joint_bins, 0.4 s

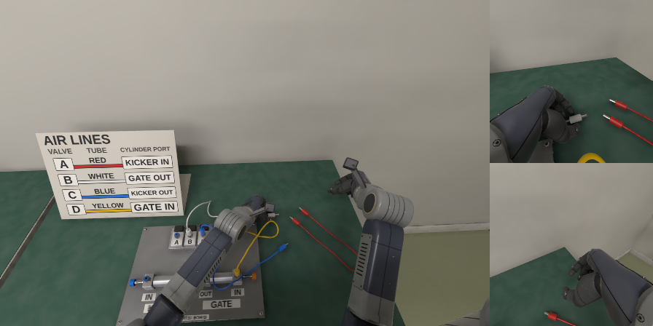R joints -12 6 33 113 5 -69 40, 502 -300 152, 44 37 -82, 64 -77 0, 14, tips 15 26 124, 15 67 126, 6 44 74, -10 40 66, -21 39 59. L joints -22 13 -15 77 3 -41 51, 492 -108 15, 2 -58 -81, -100 -5 1, 12, tips 15 -28 125, 15 -66 125, 7 -44 74, -10 -41 66, -21 -39 59. Torso joints 685. Base. Camera 112 -5 695, 68 -3 -74, -5 -100 0

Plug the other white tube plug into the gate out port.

128 128 128 128 128 128 128 38 128 128 128 128 128 128 128 128 128 128 128 128 128 128 128 128 128 128 128 128 128 128 0 128 124 128 129 132 128 128 128 128 128 128 128 128 128 128 128 128 128 128
